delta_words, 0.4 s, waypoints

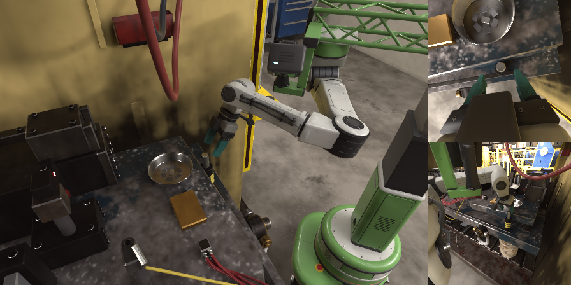R -15 655 734, -42 89 -18, -40 0 91, 64. Camera 859, -1 65 76, 100 1 0

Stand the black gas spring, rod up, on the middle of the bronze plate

R left 29 down 53 near 6 tipaway 0
